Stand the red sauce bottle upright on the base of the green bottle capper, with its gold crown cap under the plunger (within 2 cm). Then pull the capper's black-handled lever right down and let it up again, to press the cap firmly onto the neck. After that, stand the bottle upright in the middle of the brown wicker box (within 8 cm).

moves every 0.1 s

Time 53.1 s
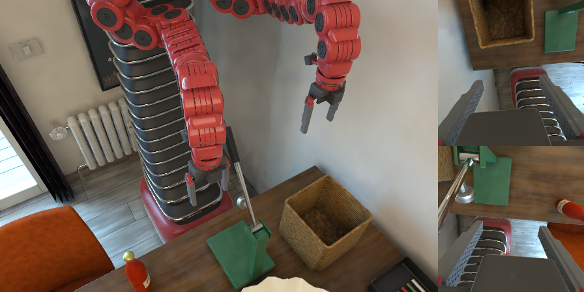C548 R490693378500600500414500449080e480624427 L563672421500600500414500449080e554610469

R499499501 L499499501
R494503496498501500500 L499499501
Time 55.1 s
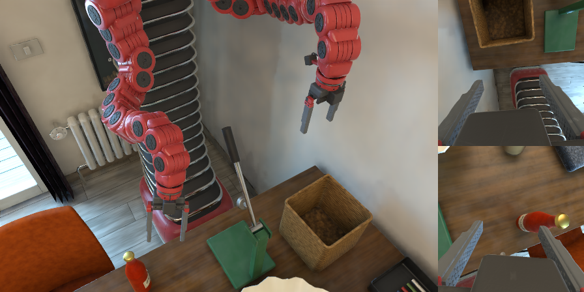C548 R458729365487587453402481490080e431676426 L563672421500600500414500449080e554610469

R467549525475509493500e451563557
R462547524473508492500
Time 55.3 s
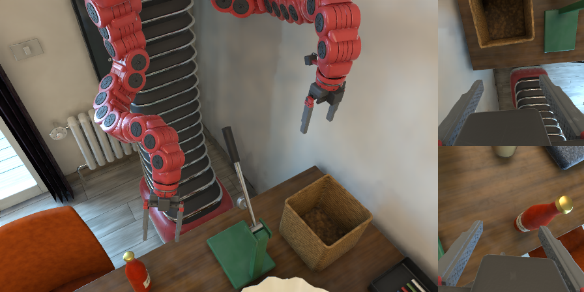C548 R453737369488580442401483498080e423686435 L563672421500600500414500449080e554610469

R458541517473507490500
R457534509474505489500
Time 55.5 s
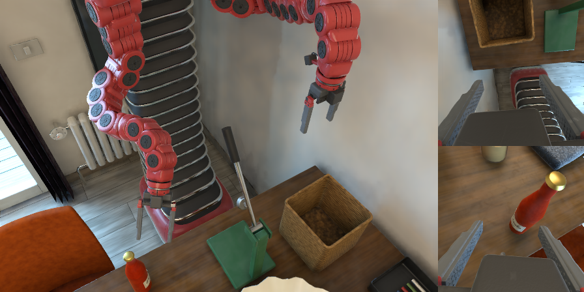C548 R446744372489571431401489505080e415695446 L563672421500600500414500449080e554610469

R460526503478503490500
R467518499482501492500
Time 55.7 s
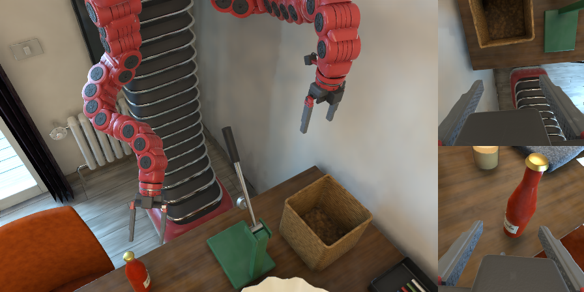C548 R439749373491563423400496508080e407701454 L563672421500600500414500449080e554610469

R478509498488500495500
hold
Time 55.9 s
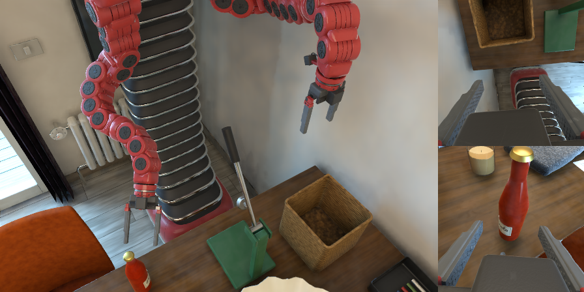C548 R436751372493559420400499508080e403704459 L563672421500600500414500449080e554610468

R496498498497500499500
hold
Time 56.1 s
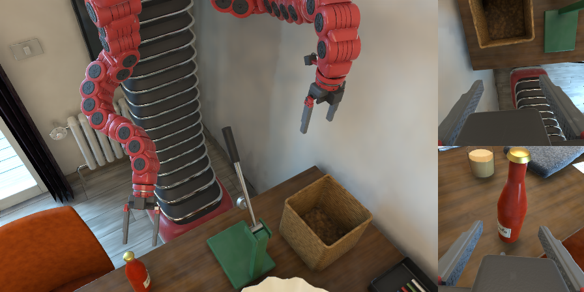C548 R435751372493558418400500508080e402704460 L563672421500600500414500449080e554610468

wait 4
R499498501
hold
hold
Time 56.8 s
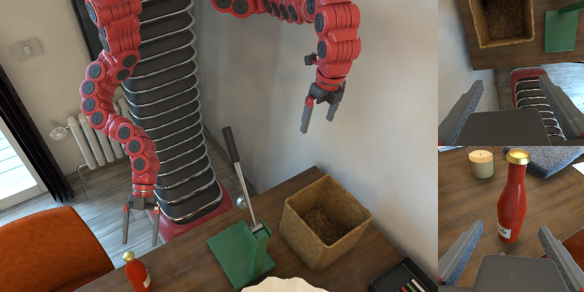C548 R435751372493557418400500508080e402704460 L563672421500600500414500449080e554610469

R499498501
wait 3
R499505492
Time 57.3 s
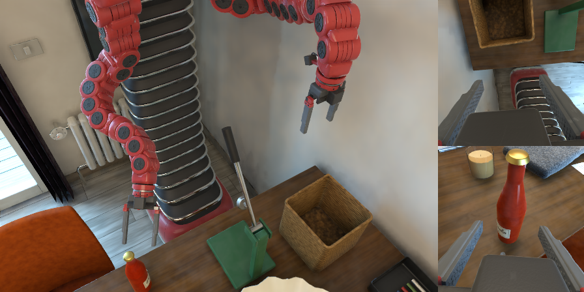C548 R435751372493557418400500508080e402704460 L563672421500600500414500449080e554610469

R498512482
R497521469
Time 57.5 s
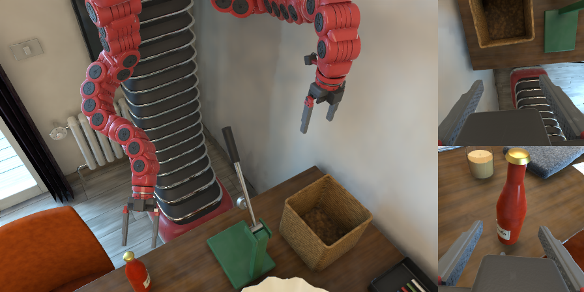C548 R435752370493557418400500508080e403705459 L563672421500600500414500449080e554610469

R497525462
R495528458
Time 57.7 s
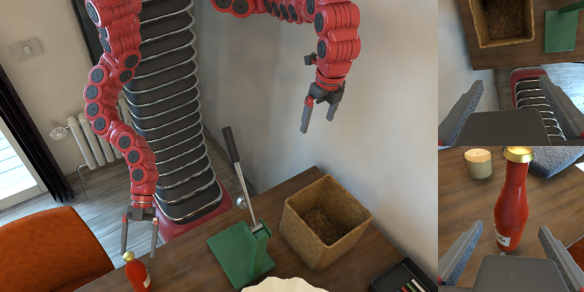C548 R434757363493557418400500508080e405707455 L563672421500600500414500449080e554610469

R495529460
R497523466
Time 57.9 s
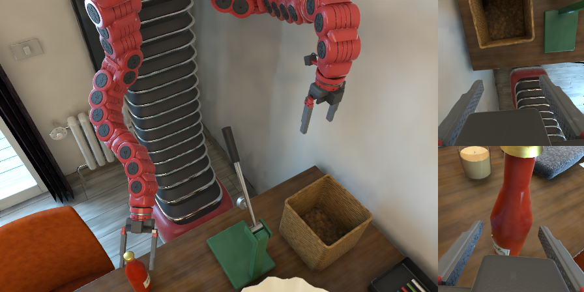C548 R434761358493557418400500508080e409710451 L563672421500600500414500449080e554610469

R498519476500500500460
R499510487499500500460
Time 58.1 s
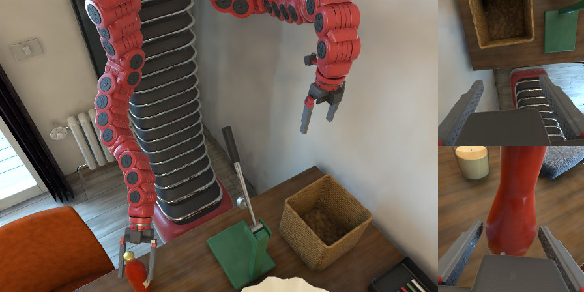C548 R433766351493557418400500508080e413711448 L563672421500600500414500449080e554610469

R500504495499499500460
hold
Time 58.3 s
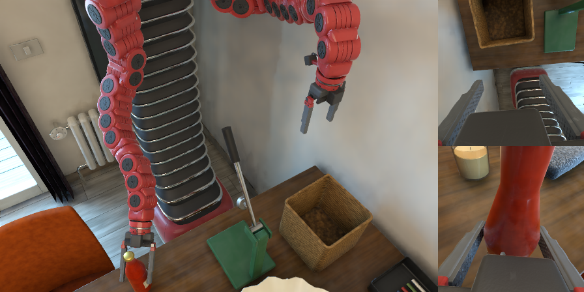C548 R433767349493557418400500508065e414712447 L563672421500600500414500449080e554610469

R500498500500500500460
R500498500500500500490
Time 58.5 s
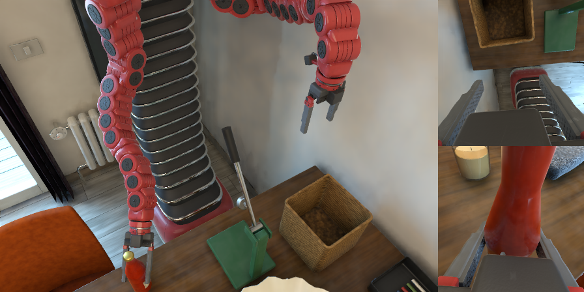C548 R433767349494557418400500508059e414712447 L563672421500600500414500449080e554610469

R500496500500500500490
R500487500500500500490
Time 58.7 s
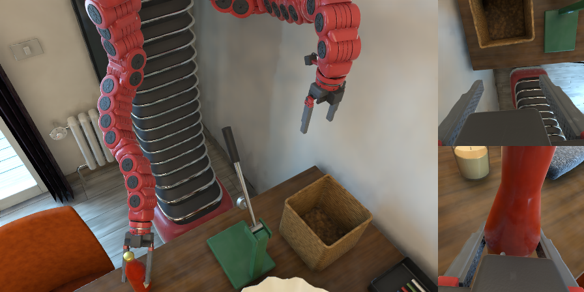C548 R433767349493557418400500508059e414712447 L563672421500600500414500449080e554610469

R500477500
R500470501
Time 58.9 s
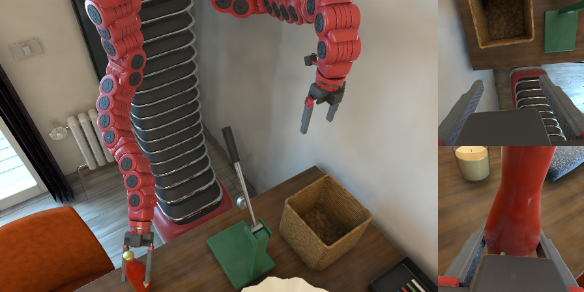C548 R433765349494557418400500508059e414711447 L563672420500600500414500449080e554610469

R498471501
R500479501
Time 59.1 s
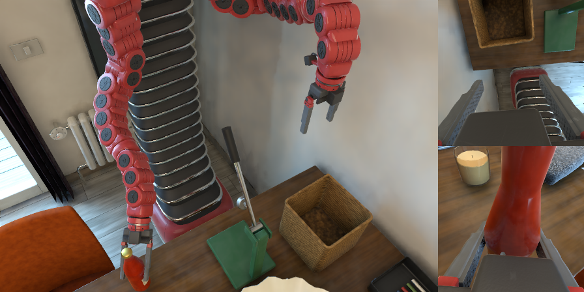C548 R433761349493557418400500508059e412708447 L563672421500600500414500449080e554610469

hold
R499494501
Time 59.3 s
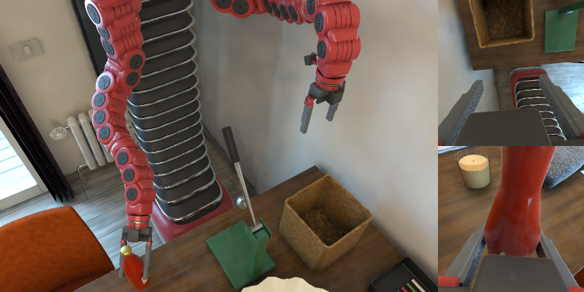C548 R433758349493557418400500508059e411707446 L563672421500600500414500449080e554610469

hold
hold
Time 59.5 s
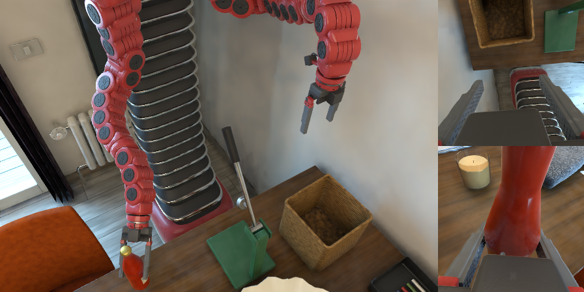C548 R433757349493557418400500508059e411707446 L563672421500600500414500449080e554610469

hold
hold
R509497504
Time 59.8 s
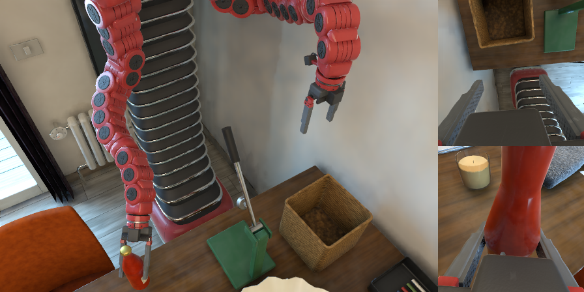C548 R433757349493557418400500508059e411707447 L563672421500600500414500449080e554610469

R521497507e512502498
R538497512
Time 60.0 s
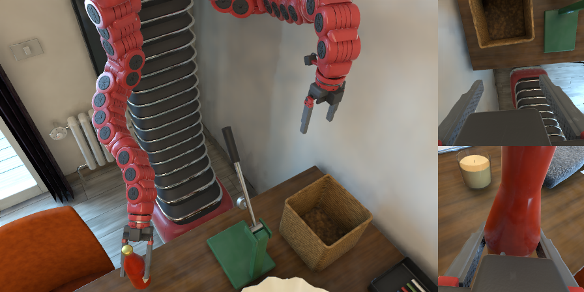C548 R435757350493557418400500508059e412707447 L563672421500600500414500449080e554610469

R550496515
R559497517
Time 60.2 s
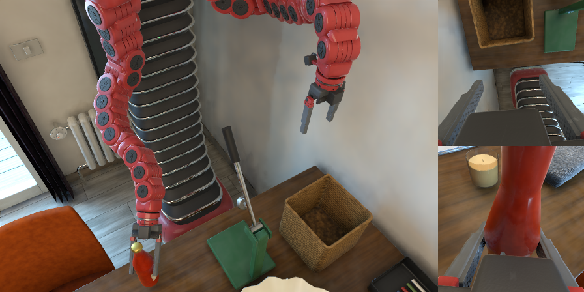C548 R442757352493557418400500508059e416708447 L563672421500600500414500449080e554610469

R564497518
R566498520
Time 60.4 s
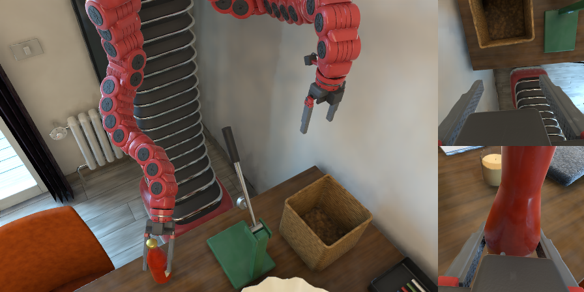C548 R452757355493557418400500508059e423710447 L563672421500600500414500449080e554610469

R567498521
R567497521
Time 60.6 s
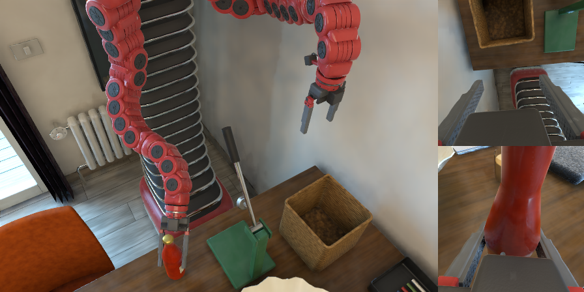C548 R464757358493557418400500508059e432712449 L563672421500600500414500449080e554610469

R566498521
R566497522500499499500
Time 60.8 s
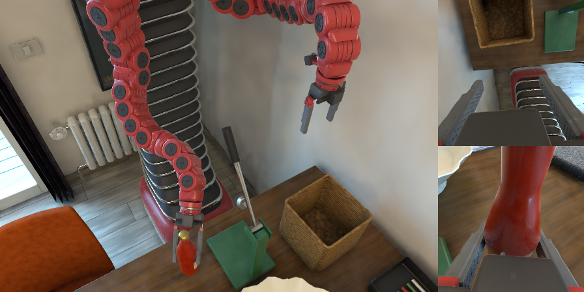C548 R474758361493557418400500508059e441712450 L563672421500600500414500449080e554610469

R563496522
R558497524
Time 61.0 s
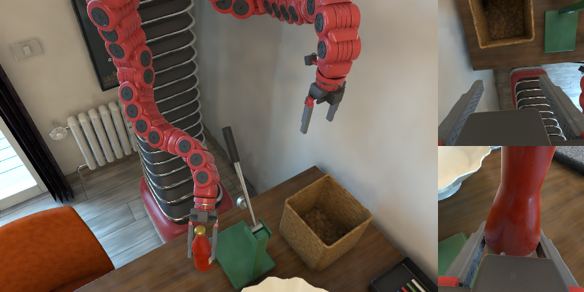C548 R485757365494557418400500508059e450712452 L563672421500600500414500449080e554610469

R556496525
R555495527
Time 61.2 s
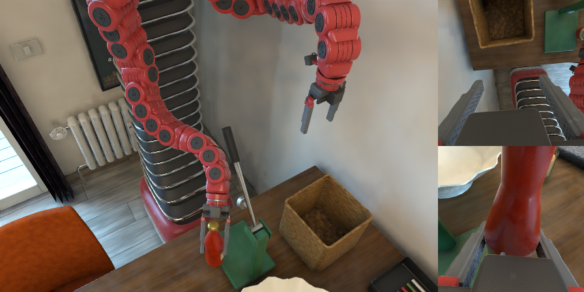C548 R494757369494557418400500508059e459712455 L563672421500600500414500449080e554610469

R550497528
R542502525
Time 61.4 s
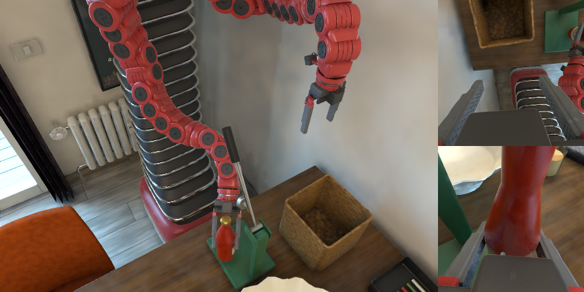C548 R503757373494557418400500508059e466711458 L563672421500600500414500449080e554610469

R532507520
R519512513
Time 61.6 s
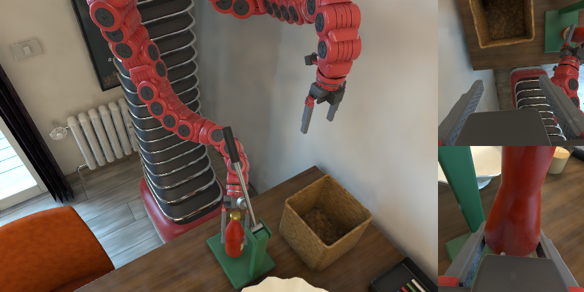C548 R509759376493557418400500508059e472710460 L563672421500600500414500449080e554610469

R511512508
R501509504
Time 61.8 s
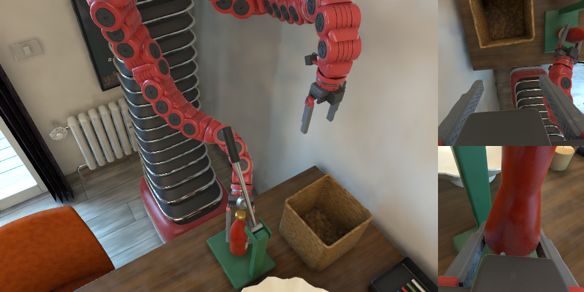C548 R512760378494557418400500508059e476710462 L563672421500600500414500449080e554610469

hold
hold
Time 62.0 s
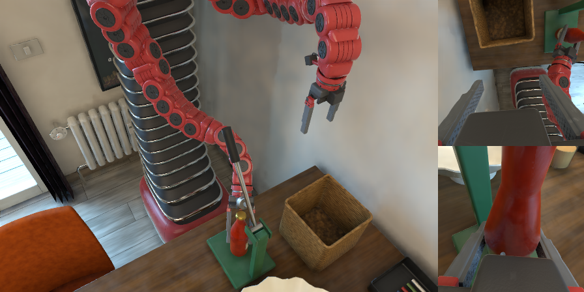C548 R512762378494557418400500508059e476710462 L563672421500600500414500449080e554610469

hold
hold
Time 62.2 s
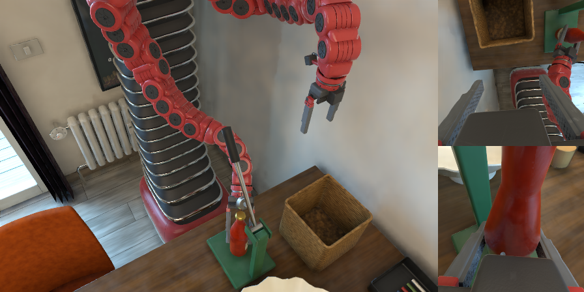C548 R512762378494557418400500508059e475710462 L563672421500600500414500449080e554610469

hold
R499498500500500500521 L492497497496498505480
L484495493492496511500
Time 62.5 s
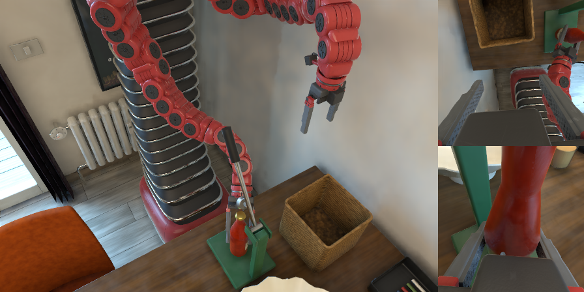C548 R512763378494557418400500508059e476710462 L563672420499600499414499449080e554610469

L474493486486492520500
Re502499498 L468491482483489526500e526524519
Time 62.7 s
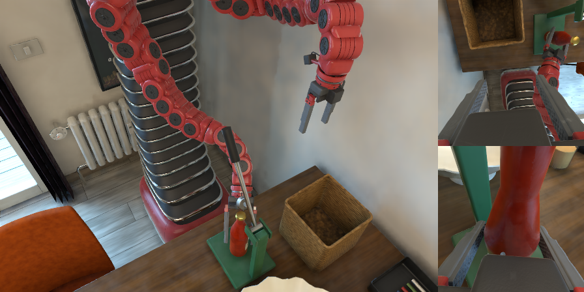C548 R512762378494557418400500508079e476710462 L559671419490599492416488447063e557613471

L463489479480487532500
Re503499500 L461486478479486535500e524549522
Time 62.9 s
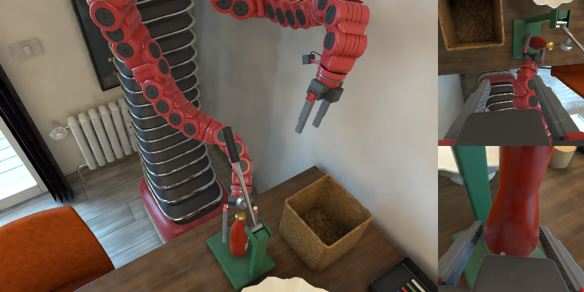C548 R512762378494557418400500508080e476710462 L554670415476595481424469443060e561618474

L460485479479486537500
R499498502 L462484481480485538500
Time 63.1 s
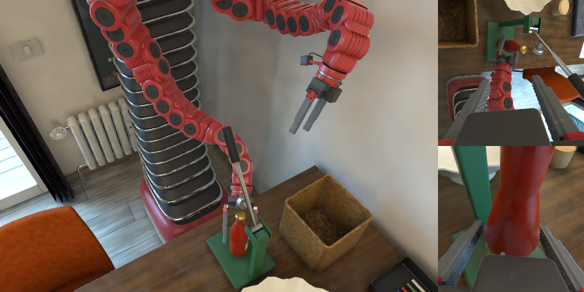C548 R512762378494557418400500508080e476710462 L548668411460585467437448443060e564627478

R500492510 L465483484483485539500
R501485519e493500507 L467483487485484540500
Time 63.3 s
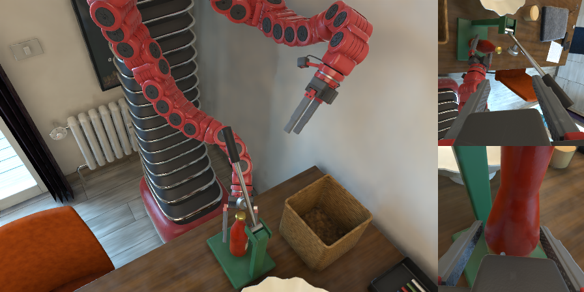C548 R512762379494557418400500508080e475710462 L542665408446571455454430445060e564638480

R502476532 L470484491489485541500
R502470542 L471483494491485541500e471568504
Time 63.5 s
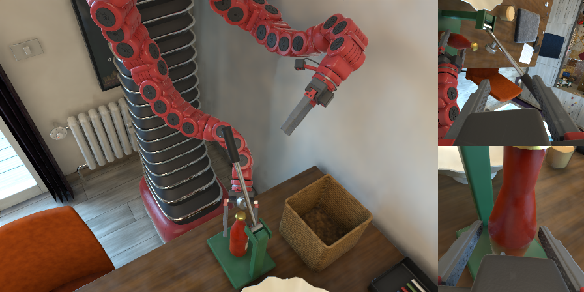C548 R512759383494558418400501507080e473711464 L537663406437554445476418447060e561649482

R495465547 L472486497494487542500e465569499
R483466547 L471490500497488542500e457569497
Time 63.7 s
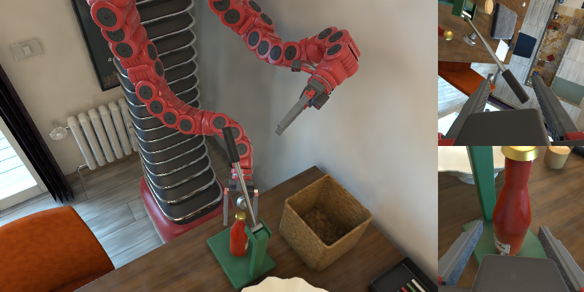C548 R513753391495558418400501507080e470711467 L533660405431536437500413450060e556660482

R464475535 L467497505502491543500e452567498
R445486521 L462500510505494543500
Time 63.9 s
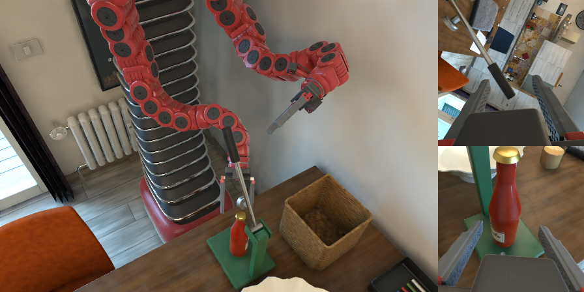C548 R509748398496558418400501506080e464712470 L529659406429519432524416452060e548671482

R433495507 L459501515508497542500
R428500501 L459502516509500538500e454551508
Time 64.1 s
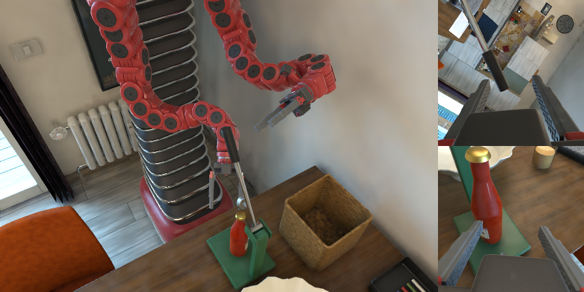C548 R499746400496558418400501506080e454713470 L523659408428504430545426450060e538680482

R426502499 L465502515509502531500e467545509
R426501499 L472502513507503523500
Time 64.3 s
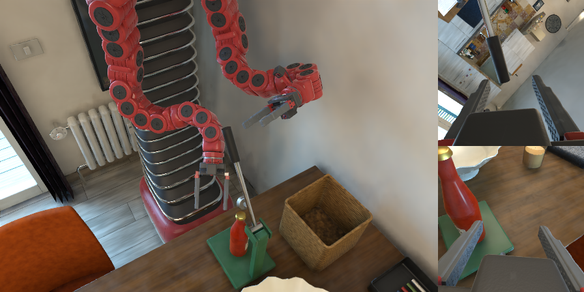C548 R486747400495558418400501507080e443714470 L517660410429493430558438447060e532688483

R427501499 L482502510505503515500e485522506
R427500499
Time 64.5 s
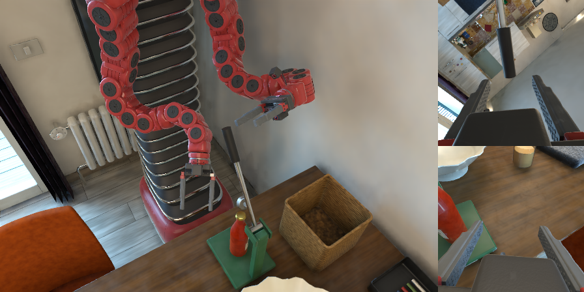C548 R478747400495558418400501507080e432714471 L514660411428489431562446444060e528692484

R430500501
R435500501 L499499502
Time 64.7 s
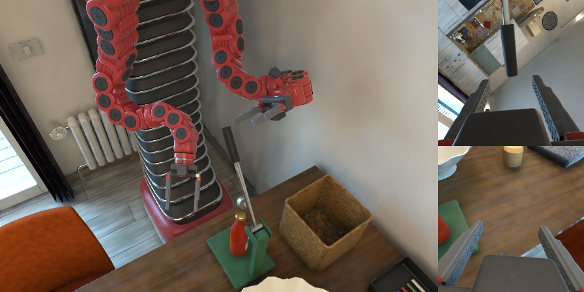C548 R466747399495558418400501507080e421714474 L513660412428487432564449443060e528693485

R448500501
R459501501
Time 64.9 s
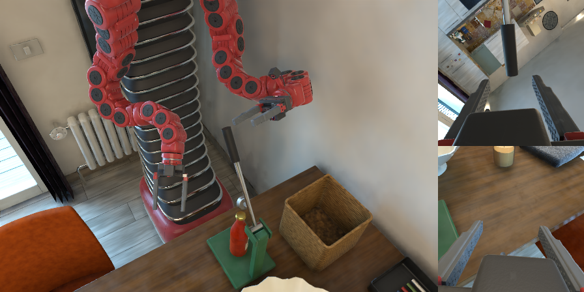C548 R454747399494558418400500507080e413713477 L512660412428487432564449442060e528693485

R476500501 L500499501
hold
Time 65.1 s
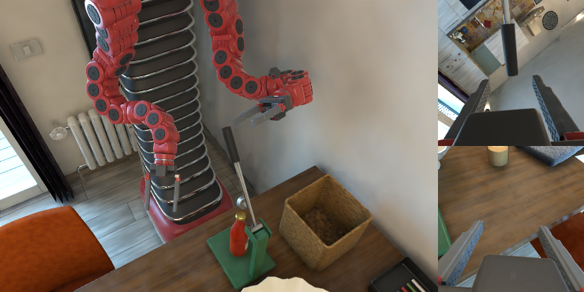C548 R448747399494558418400500508080e410713480 L512660412428487432564449442060e528693485

hold
hold
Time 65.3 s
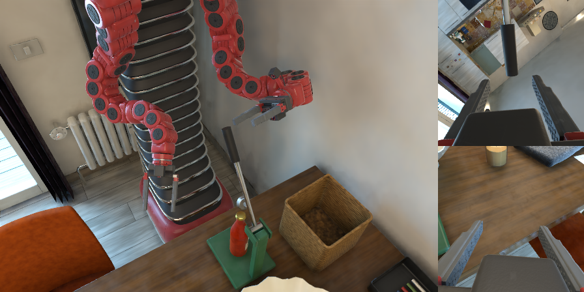C548 R448747399494557418400500508080e409713480 L512660412428487432564449442060e528693485

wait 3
L499498502
hold
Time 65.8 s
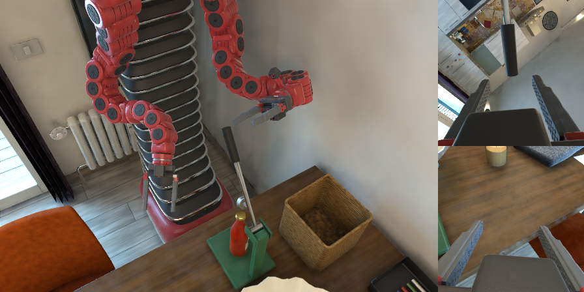C548 R448747399494557418400500508080e409713480 L512660412428487432564449443060e528693485

L499498502
hold
hold
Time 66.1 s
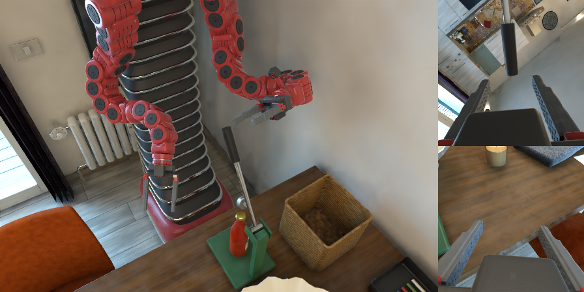C548 R448747399494557418400500508080e409713480 L512660412428487432564449443060e528693485

L493497495500500500488e499502498
L486496488e497504495
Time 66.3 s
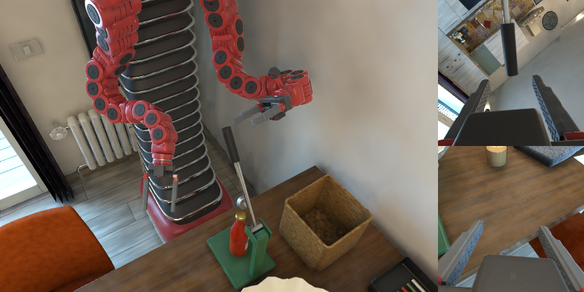C548 R448747399494557418400500508080e409713480 L512660411428487432564449443060e528693484

Re499498497 L475495478e494505491
L469493472499500501500
